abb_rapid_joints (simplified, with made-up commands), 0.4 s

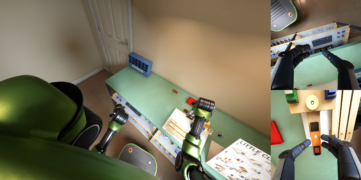R joints -1 13 107 -10 -83 -164, 578 -225 950, -4 2 -100, -96 28 4, 27, tips 0 -22 144, 12 22 146, -12 22 146. L joints -4 -35 140 -40 -71 -115, 332 280 921, 25 6 -97, 55 81 19, 32, tips 0 26 145, 12 -24 146, -12 -24 146. Torso joints 657. Base. Camera 98 35 1655, 54 28 -79, 46 -89 0
T_ROB_R: MoveAbsJ [-1.4,12.8,106.6,-10.5,-83.0,-163.9], v10, fine, tool0;
T_ROB_R: g_MoveTo 26.6;
T_ROB_R: Set_thumb [0.0,-22.0,144.5];
T_ROB_R: Set_index [11.5,21.6,145.8];
T_ROB_R: Set_middle [-11.5,22.0,146.2];
T_ROB_L: MoveAbsJ [-4.3,-34.9,140.2,-40.0,-71.2,-115.4], v10, fine, tool0;
T_ROB_L: g_MoveTo 32.1;
T_ROB_L: Set_thumb [0.0,25.5,145.4];
T_ROB_L: Set_index [11.5,-23.7,146.3];
T_ROB_L: Set_middle [-11.5,-23.5,146.1];
Set_torso [656.7];
Set_base [0.0,0.0,0.0];

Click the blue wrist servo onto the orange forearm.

T_ROB_R: MoveAbsJ [-1.2,12.8,107.2,-11.3,-83.5,-163.5], v10, fine, tool0;
T_ROB_R: g_MoveTo 32.8;
T_ROB_R: Set_thumb [0.0,-25.0,145.2];
T_ROB_R: Set_index [11.5,23.2,145.8];
T_ROB_R: Set_middle [-11.5,22.6,146.1];
T_ROB_L: MoveAbsJ [-4.3,-35.0,140.2,-40.0,-71.2,-115.3], v10, fine, tool0;
T_ROB_L: Set_thumb [0.0,26.0,145.3];
T_ROB_L: Set_index [11.5,-23.8,146.3];
T_ROB_L: Set_middle [-11.5,-23.0,146.0];
Set_base [0.0,0.1,0.0];
